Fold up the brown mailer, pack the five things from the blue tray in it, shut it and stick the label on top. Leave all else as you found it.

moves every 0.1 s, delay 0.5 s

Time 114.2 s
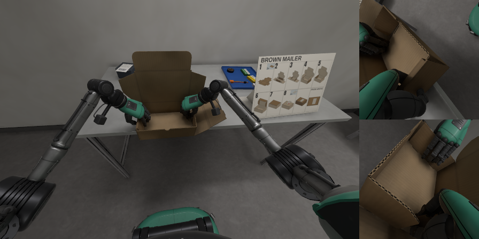C548 R514614357500598519400500500000t516537625i522548625m504549623r488549621l473548609e581584283 L450610343472593523404473492013t529437607i525407628m504410626r487414622l472396602e412584261 E492540

L503503503512499502500m500508499r500508499
L502502503517499502500t498488489m500508499r500509499
L502502504519499502500m500508499
L501503505519499502500m500508499r500508499
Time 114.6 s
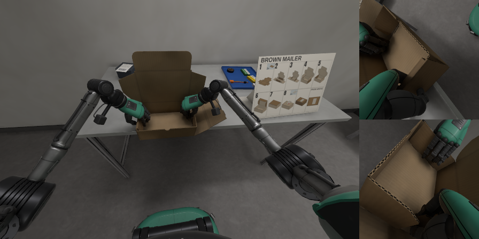C548 R514614357500598518400500500000t516537625i522548625m504549623r488549621l473548609e581584283 L450610343472593523404473492011t530437607i525409628m505412626r487415622l472396602e412584261 E492540

L501504505519500502500t497492494m500508499r500509499
L501505505518499502500e497510475
L501505505515499501500e500509479
L500505505509499501500i500502500
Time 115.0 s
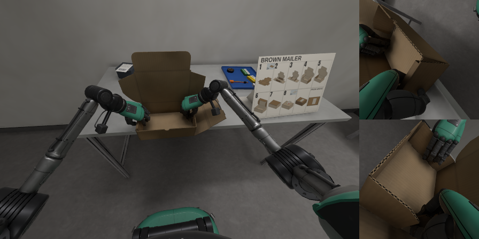C548 R514614357500598519400500500000t516537625i522548625m504549623r488549621l473548609e581584284 L450610344470587539405473487010t531437607i525411629m505415626r487418622l472396602e409586256 E492540

Lm500507499r500507499
Lt497492495m500508499r500508499
Lt498492494i500502500r500509499
Lm500509498
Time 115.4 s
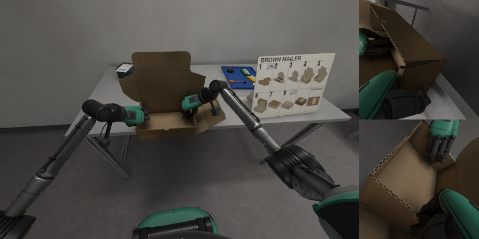C548 R514614358500598519400500500000t516537625i522548625m504549623r488549621l473548609e580584284 L450610346469574560405475481010t531439607i525412629m505417625r487420622l472396602e406590246 E492540

L498506505504499500500i500503500
L498506505507499501500
L498506506508499501500
L498507506507499501500
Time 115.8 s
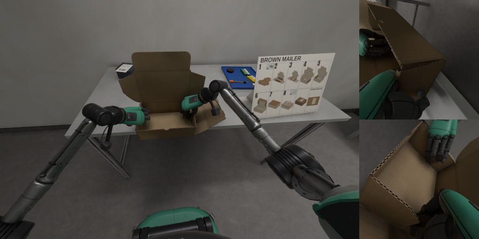C548 R513615358500598519400500500000t516537625i522548625m504549623r488549621l473548609e580584284 L450610346468571563405475480010t530440608i525413629m506418625r487421622l472397603e406591243 E492540

L497507506506499501500
hold
L497508505
hold
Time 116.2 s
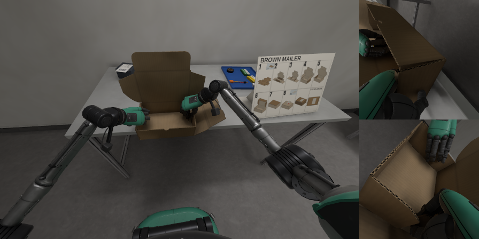C548 R513615358500598519400500500000t516537625i522548625m504549623r488549621l473548609e580584284 L451610346468568566405476479009t530441609i525415629m506419625r487422622l472397603e406591242 E492540

R499502503500500500500
hold
hold
hold
hold
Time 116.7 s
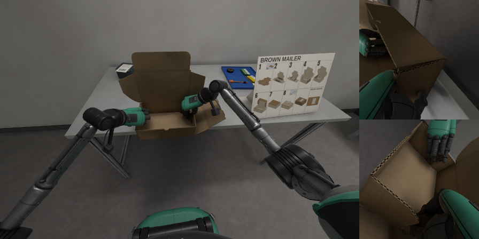C548 R513615358500598519400500500000t516537625i522548625m504549623r488549621l473549609e580584284 L451610347468566568405477477009t531442609i525415629m506419625r487422622l472397603e406592241 E492540

R499501501
hold
hold
hold
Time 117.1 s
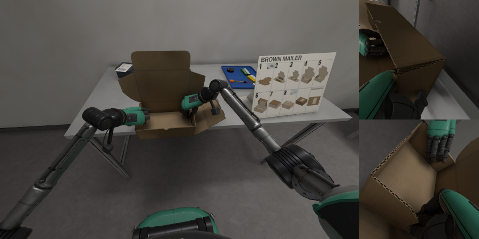C549 R513614358500598519400500500000t516537625i522549625m504550623r488549621l473549609e580584283 L450610347467566568405477477009t530442610i525416629m506420625r486422622l472397603e405592240 E492540

Rt502523490i497487494m500497498
Rt500508497i499495498m500499499r500499500
Rt500499500i501500500m500501500r500501500l500501500
Rt501498500i503500500m500501500
Rt500498500i501501500m500502500r500502500l500503500
Rt500499500i501502501m500503500r500503500l500503500
Rt500496500i501507501m500506501r500508500l500508500
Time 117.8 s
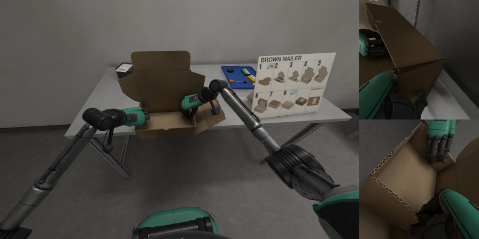C548 R513614358500598519400500500000t516538624i520550626m504550624r488549621l473549609e580584283 L450610347468566568405477477009t530442610i525416629m506420625r486422622l472397603e405592240 E492540

Rt499491499i501515500m500510501r500509500l500513500
Rt499490499i500517499m500509501r500508500
Rt499490500i500517499m500506501r500507500l500508500
R501502501t499491501i499509498
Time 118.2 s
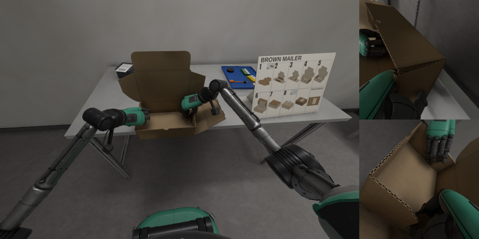C548 R513614358500598519400500500002t516535625i521551626m504552623r488550621l473550609e580584283 L450610347468566568405477477009t530442610i525416629m506420625r486422622l472397603e405592240 E492540

R503504499499499499500i499498500
R506505496498498499500t499492502i499494501l500501500
R507501496498498499500i500494501
R507495497499498499500t501494502i500501500
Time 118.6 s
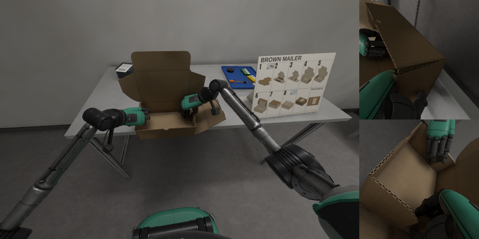C548 R513614358500598519400500500016t516531623i522562625m504561624r488560621l473562609e580584283 L450610347468566568405477477009t530442610i525416629m506420625r486422622l472397603e406592240 E492540

R505487498t502499501i500499500
R503478497500499500500t502510498i500495499m500498499
R501466495t502518496i500490498m500496499
R501457492500499501500t502519494i500490497m500495498
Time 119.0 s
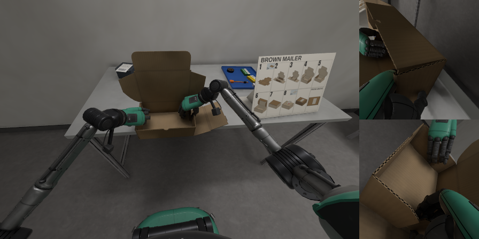C548 R514614356500598518400500499021t514529623i521567625m504563625r488564621l473566609e581584283 L451610347468566568405477477009t530442610i525416629m506420625r486422622l472397603e406592240 E492540

R508458492503499505500t501510497i500494498m500498499
R518465494506499509500t499490503i500506502m500504501 Li500502500
R525476494508498513500m500505502 Lt499492494i500503500
R528484495509498515500
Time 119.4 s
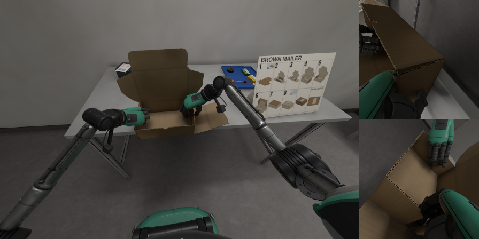C549 R516609355501598518400501497021t515528624i521564625m504563625r488564621l473566609e583582283 L450610347468566568405477477009t530442610i525416629m506420624r486423622l472397603e405592240 E492540

R526490496509498513500 Li500503500
R522492497507498511500 Lm500505499
R513496499504499506500
hold
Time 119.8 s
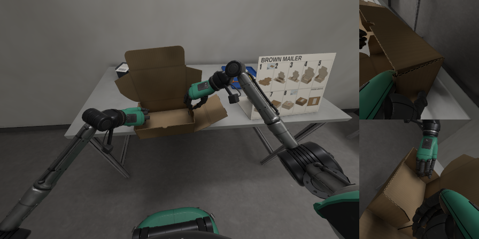C549 R520592351494597523400495496002t516541621i521557623m504560624r488564621l473566609e589580282 L450610347468565569405477477009t530442610i525415629m506420624r486424622l472397603e406592240 E492540

hold
hold
hold
hold
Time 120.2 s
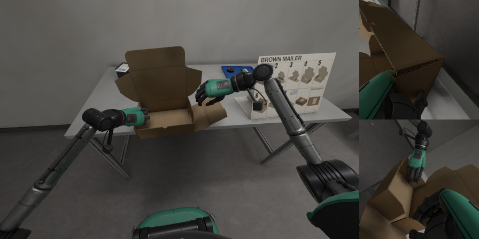C549 R530585349475590534403476491018t515531624i521563625m504564625r488564621l473566609e597583272 L450610347468565568405477477009t530443610i525417629m506421624r486425622l472397603e405592240 E492540

R499501502
R498502502
hold
R500501501
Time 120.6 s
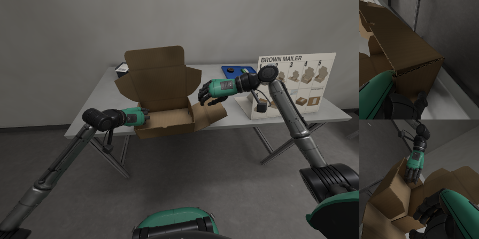C549 R531585349473590535404475490018t515530624i521563625m504564625r488564621l473566609e598583270 L450610347468565568405477477009t530443610i525417628m506421624r486425622l472397603e406592239 E492540

hold
hold
L501506501501500504500
L502506501501500507500
L503506501501500508500
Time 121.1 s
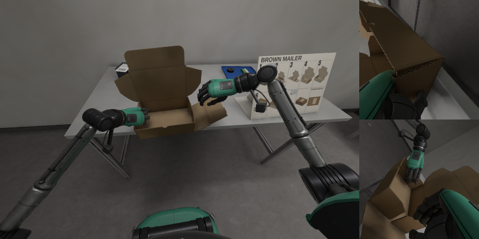C549 R531585349473590535404475490018t515530624i521563625m504564625r488564621l473566609e597583271 L450610347468565568405477477009t530443610i525417628m506421624r486425622l472397603e406592239 E492540

L502506501500500507500
L501507501501500505500
hold
L500506501501500501500
hold
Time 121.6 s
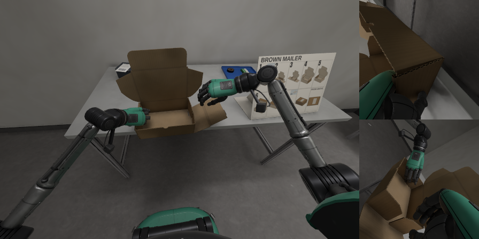C549 R531585349473590535404475490018t515530624i521563625m504564625r488564621l473566609e597583271 L450610347464564568407472477009t530443610i525417628m506421624r486425622l472397603e406592241 E492540

hold
R515502504500500504500t500496500i500504500m500503500r500503500l500503500
R531504507500500509500t500491500i500509500m500509500r500509500l500509500
R544507509500500512500t500486500i500514500m500513500r500514500l500514500
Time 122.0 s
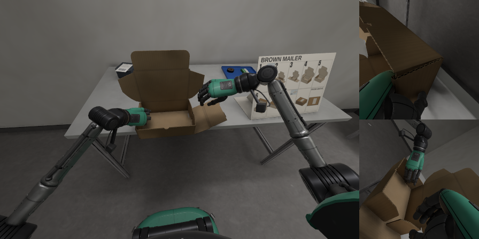C549 R531585349473590535404475490018t515530624i521563625m504564625r488564621l473566609e597583271 L451610347461562568408467477009t530443610i525416628m505422624r486426621l472397603e407592242 E492540

R551510511500499513500t500484500i500516500m500514500r500515500l500514500
R554510512500499513500m500511500r500511500
R552512512500500513500
R544521509500500514500l500503500
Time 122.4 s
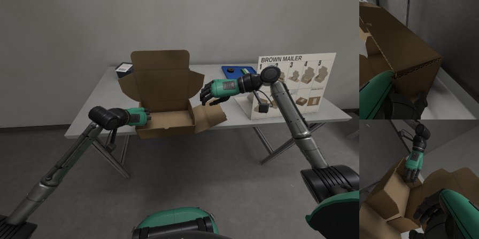C549 R533585350471589535404473490020t515530624i521564625m504564625r488565621l473567609e598583270 L451610347461562568408467478009t530443610i525416628m505422624r486426621l472397603e407592242 E492540

R533533507499500514500
R516544505499500512500
R499547503499500510500
R485534500498500508500
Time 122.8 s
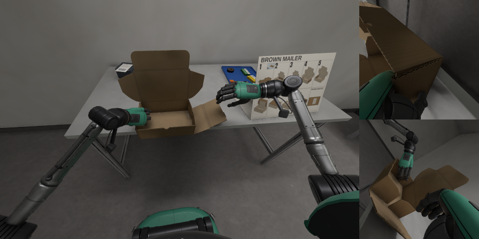C549 R555589354453581535412453489055t515512624i521582625m504581625r488582621l473583609e600584265 L451610347461562568408467478009t530443610i525416628m505422624r486426621l472397603e407592242 E492540

R478516499498500507500
R475500498498500509500
R475489498498500510500
R474480498498499507500
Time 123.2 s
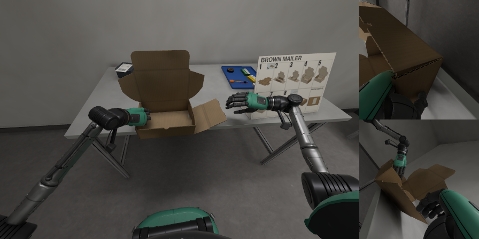C549 R567600357439571535422438490057t515511624i521583625m504583625r488583621l473586609e597586266 L451610347461562568408467478009t530443610i525416628m505422624r486426621l472397603e407592242 E492540

R472475498498498503500
R470473497498498501500
R469473497498498500500
R468477497499498498500
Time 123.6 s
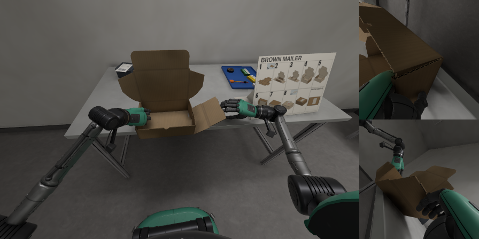C549 R557608356429562533433427492057t515511624i521583625m504583625r488583621l473586609e591590266 L451610347461562568408467478009t530443610i525417628m505422624r486426621l472397603e407592242 E492540

R465482498499498497500
R462487497499498495500
R460492496499498492500e498499505
R461496496500498487500
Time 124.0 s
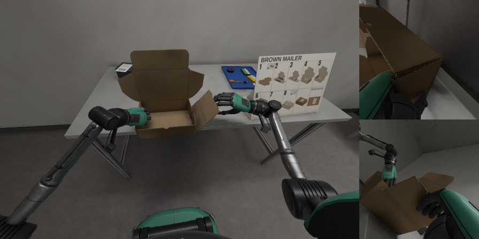C549 R545597354425560530436424492057t515511624i521583625m504583625r488583621l473586609e588593264 L451610347461562568408467478009t530443610i525416628m505422624r486426621l472397603e407592242 E492540

R464500496501499484500
R470505496503500482500 L500506501
R476510496503501482500
R482513498504501482500i501504500
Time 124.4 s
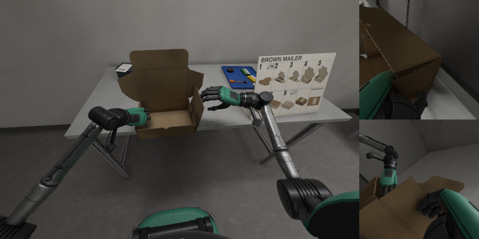C549 R530590352429565527431428491057t515511624i521582625m504583625r488583621l473586609e585594265 L451610347461562568408467478009t530443610i525416628m505422624r486426621l472397603e407592242 E492540

R487516499506501482500
R492516501508502483500i501504501
R496516501510503485500
R501516502511503486500
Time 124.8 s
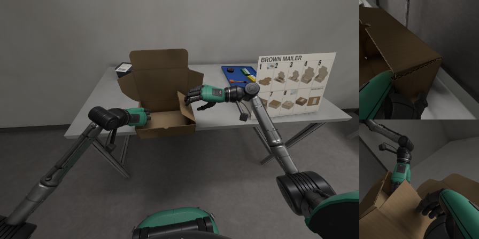C549 R518591351443578527418444490056t515511624i521580625m504583625r488583621l473586609e586592268 L451610347461562568408467478009t530443610i525416628m505422624r486426621l472397603e407592242 E492540

R504517502512502486500i500499500
R505517502510501486500
R505517502507501486500i499496500
R504516502498501487500i499495500
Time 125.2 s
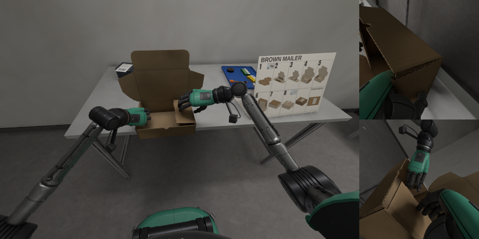C549 R513598350468587537405471488058t515511624i521585626m504583625r488583621l473586609e587590271 L451610347461562568408467477009t529443610i525417628m505422624r486426621l472397603e407592242 E492540

R503513503490501487500i500495500
R502512504486501487500i500495500
R502511503486501488500i501496500
R502510502487501489500
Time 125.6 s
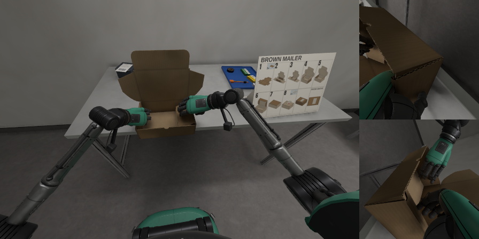C549 R515604351487585551401492487059t515511624i521587626m504583625r488583621l473586609e590589269 L451610347461562568408467477009t529443610i525417628m505422624r486426621l472397603e407592242 E492540

R501508502490501491500i501497500
R501505501494501495500
hold
hold
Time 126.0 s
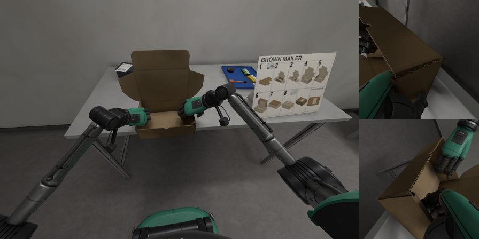C549 R517609351502591542401507488058t515511624i520584626m504583625r488583621l473586609e588587275 L451610347461562568408467477009t529443610i525417628m505422624r486426621l472397603e407592242 E492540

hold
Rt502517501i500501500m500492501r499491501
Rt501516501m499494502r498493501
Rt503527496m499494502r498493501
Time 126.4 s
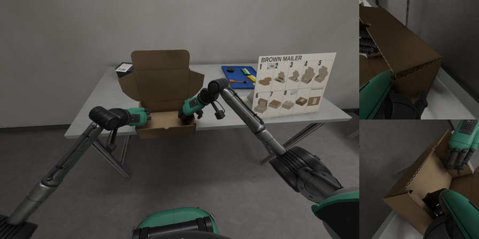C549 R518612351514595528402518488057t515511624i521582625m504583625r488583621l473586609e583584281 L451610347461562568408467477009t529443610i525417628m505422624r486426621l472397603e407592242 E492540

Rt504529491i500496500m500501499r500492500
Rt505528489i501493501m501490498r501492500
Rt505526485m501489498r501492500
Rt504525484i501494501r500491500
Rt502525484i501494501r500491499
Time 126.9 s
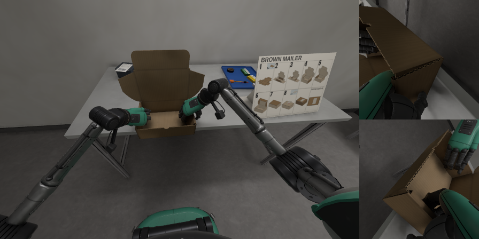C549 R518612351514595528402518488042t516525625i521583625m503580627r487577622l473585609e583584281 L451610347461562568408467477009t529443610i525417628m505422624r486426621l472397603e407592242 E492540

hold
Ri501493501
Ri501493500m500494499
Rm500495499
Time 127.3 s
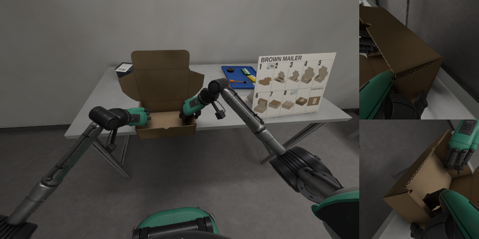C549 R518612351513595528402517488021t520542620i522580626m504577627r487573623l473585609e583584281 L451610347461562568408467477009t529443610i525417628m505422624r486426621l472397603e407592242 E492540

Rt497504500i499500499m500494499r501494498
Rt497505502i499487499m500492500r501489498
Ri499487498r501490498
Ri500488498m500495500r500493499
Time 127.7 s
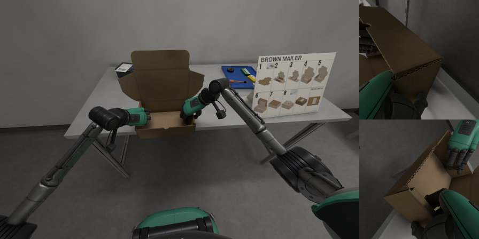C549 R518612351513595528402517487017t520544619i522578628m504574627r487571623l473585609e583584281 L451610347461562568408467477009t529443610i525417628m505422624r486426621l472397603e407592242 E492540

Rt500509498i500488497r500496499
Rt500508498i499488497
Rt500507499i499488497m500498500r501496499
hold
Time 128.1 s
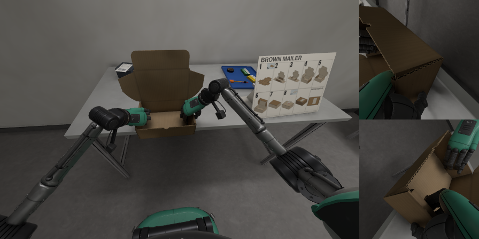C549 R518612351513595528402517488015t518541623i522572627m504571627r487567623l473585609e583584281 L451610347461562568408467477009t529443610i525417628m505422624r486426621l472397603e407592242 E492540

hold
hold
Rt503521490i500492499m500490497r500495498
Rt503522489m500489496r500492497
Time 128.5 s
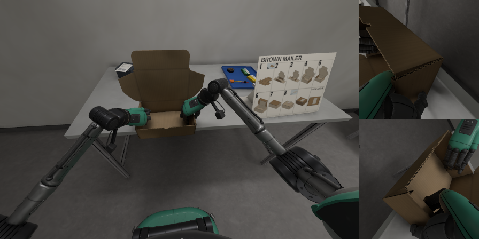C549 R518612351514595528402518488013t517541624i522569626m504569627r487566623l473585609e583584281 L451610347461562568408467477009t529443610i525417628m505422624r486426621l472397603e407592242 E492540

Ri499492499r500490496
Ri499493499m501494498r501490497
hold
Rt502519491r502492498
Ri500493498m500496498
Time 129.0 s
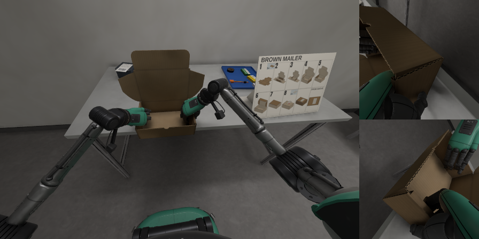C549 R518612351514595528402518488011t517541625i521567626m504567627r487564622l473585609e583584281 L451610347461562568408467477009t529443610i525417628m505422624r486426621l472397603e407592242 E492540

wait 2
R499501502504500500500t501514494i500494498r499502500
R499502503509500501500r498503500
R499502504513500502500
R499503504515500502500
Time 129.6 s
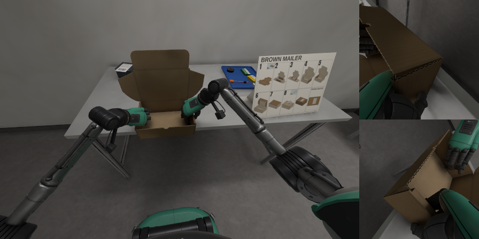C549 R518613351514595528402518488005t518543623i521563626m504563626r488560622l473585609e583584281 L451610347461562568408467478009t529444610i525417628m505422624r486426621l472397603e407592242 E492540

R499503504516500501500i499494499r500499500 Lt500491494
R500503504516500501500i499497499r501498500 Li500503500m500504499r500503499
R500504505516500502500
R500505505516501502500
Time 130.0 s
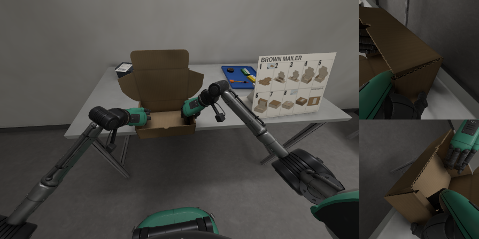C549 R518613352513592536402518489005t518543623i522564626m504563626r487563622l473585609e584585280 L451610347461562568408467477009t529444610i525417628m505422624r486427621l472397603e407592242 E492540

R500505505514501501500 Lr500502500
R500505505511500500500r501496498 Lr500504499
R500505504507501500500t501509496r501494498
Rt500509496i500497499
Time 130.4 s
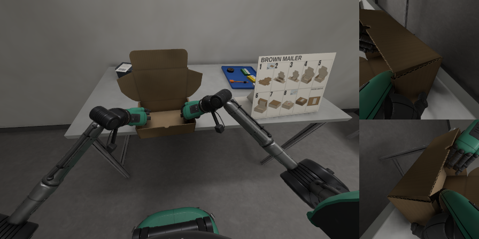C549 R517613354510582556402517492006t517543623i522564626m504564626r487563622l473586609e589587273 L451610347460562568409466476009t529444611i525418628m505424624r487428621l472397603e407592243 E492540

R500506504502501499500r500494498
hold
Rt499510496r499494498
hold
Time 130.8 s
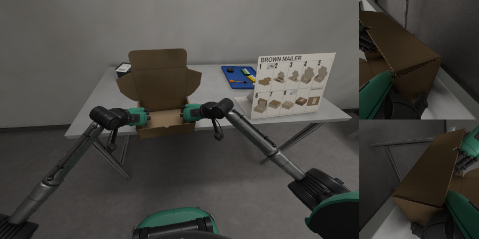C548 R517613356507573568401516494006t518544623i521565626m504564626r487564622l473586609e592589268 L450610348460562568409466476008t529445611i525419628m505425623r487430620l472397603e407592243 E492540

R500506504505502500500
R500506505507502500500
R500506505508501500500
R500507506508501500500
hold
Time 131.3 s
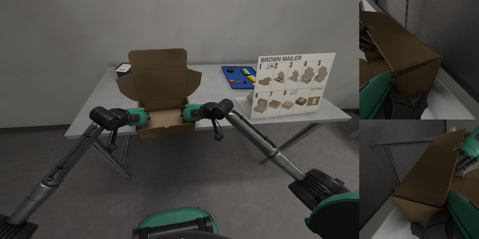C548 R517613356507572569401516494006t518543623i522564626m504564626r487563622l473586609e593589267 L451610347460561568409466476008t529445611i525419628m505425623r487430620l472397603e407592243 E492540

R500508505505502499500r502498500 Li500502500m500503499r500503499
Rr502497500 Li500503500r500504499
R500509505r502496499 Lm500504499
R500508505r501495498 L500505502t500491494i500503500
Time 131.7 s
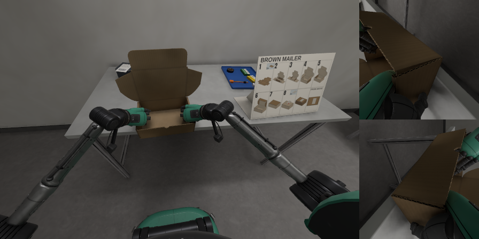C548 R517612356507568573401515495006t519543623i522564626m504564626r486562622l472585609e593589266 L451610348460561568409467476008t529445611i525419628m505425623r487430620l472397603e407592243 E492540

R500501504503501500500t499506498r500494498 L500498502i500503500
R500492502502501500500 L501490502m500504499r500504499
R500484501502501500500 L501482502500500500500
R501480498500500499500 L501479499
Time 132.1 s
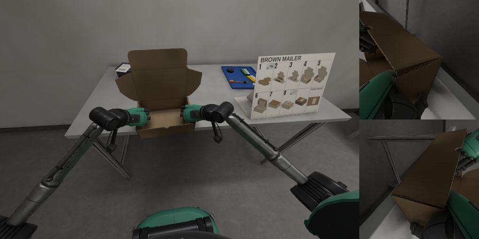C548 R517612356507567574401515495006t519543623i522564626m504564626r488563622l473586609e593589266 L451610348460561569409467477008t529445611i524419628m505425623r486431620l472397603e407592243 E492540

R501486497 L501486498
Rr500500499
hold
L500500500500499499500
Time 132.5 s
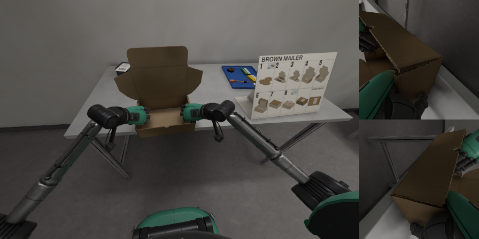C549 R517610355506567574401515495007t519542623i522564626m504563626r488562622l473586609e594589264 L451607347460561568409466477008t530445612i524419628m505426623r486431620l472397603e407591242 E492540

Rr500498499
Rr500497500
L500500500500499500500
R500499499
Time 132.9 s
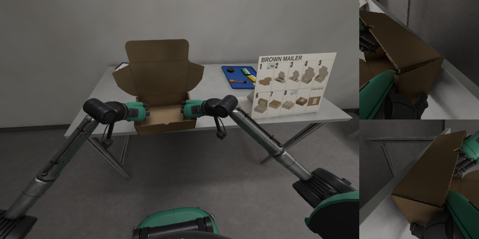C549 R517605355506567574401515494007t519542623i522564626m504563626r488562622l473586609e595587267 L451602347460561569409466477008t530445612i524419628m505425623r486431620l472397603e406590245 E492540

R501499499500501500500
hold
hold
hold
